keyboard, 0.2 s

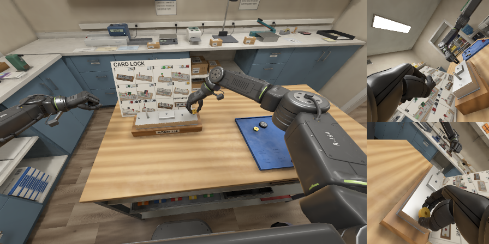R 56 446 476, 0 100 0, -100 0 -6, 19, tips 13 23 105, 20 54 105, 6 54 105, -9 36 47, -18 35 43. L -365 379 434, 59 73 34, -67 68 -30, 0, tips 29 -54 85, 17 -35 54, 4 -34 54, -8 -32 49, -19 -32 46. Base. Head -5 48. Camera 550, 0 75 67, 100 0 0

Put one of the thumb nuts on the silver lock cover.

R> f1 x14
